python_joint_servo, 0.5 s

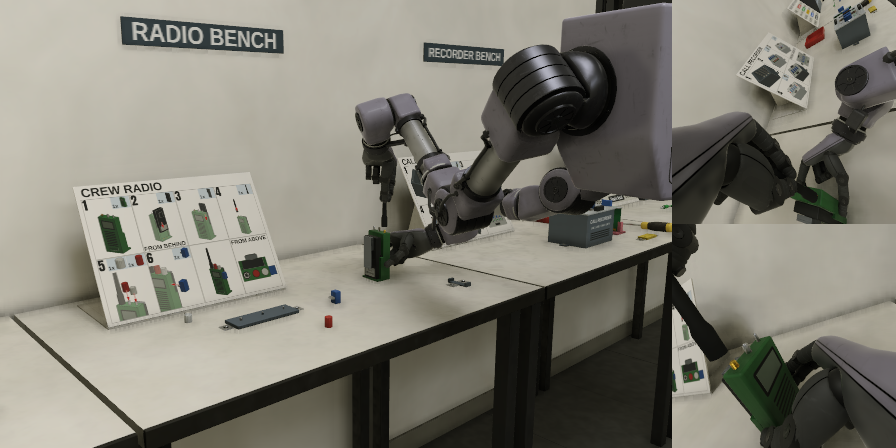R joints 48 -15 34 54 -47 -6, 678 105 845, -14 85 -50, 99 17 1, 54, tips 15 13 124, 24 82 126, 5 82 125, -12 43 55, -28 40 51. L joints 46 -14 84 10 -97 -30, 652 103 1008, 5 0 -100, -75 66 -4, 0, tips 15 -40 123, 21 -51 124, 5 -54 124, -12 -43 56, -28 -41 51. Torso joints 421. Base. Camera -640 875 1229, 88 -43 -19, -44 -90 -1
right.servo_j([0.845, -0.270, 0.600, 0.936, -0.824, -0.104])
right.gripper.move(0.054)
right.move_thumb(0.015, 0.013, 0.124)
right.move_index(0.024, 0.082, 0.126)
right.move_middle(0.005, 0.082, 0.125)
right.move_ring(-0.012, 0.043, 0.055)
right.move_little(-0.028, 0.040, 0.051)
left.servo_j([0.811, -0.242, 1.474, 0.176, -1.697, -0.530])
left.gripper.move(0.000)
left.move_thumb(0.015, -0.040, 0.123)
left.move_index(0.021, -0.051, 0.124)
left.move_middle(0.005, -0.054, 0.124)
left.move_ring(-0.012, -0.043, 0.056)
left.move_little(-0.028, -0.041, 0.051)
torso.move(0.421)
base.move(0.000, 0.000, 0.000)

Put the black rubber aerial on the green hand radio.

right.servo_j([0.841, -0.271, 0.603, 0.934, -0.823, -0.103])
right.gripper.move(0.039)
right.move_thumb(0.018, 0.047, 0.116)
right.move_index(0.025, 0.066, 0.124)
right.move_middle(0.003, 0.064, 0.120)
left.servo_j([0.797, -0.271, 1.487, 0.091, -1.674, -0.465])
left.move_thumb(0.016, -0.052, 0.119)
left.move_index(0.021, -0.048, 0.123)
left.move_middle(0.005, -0.043, 0.118)
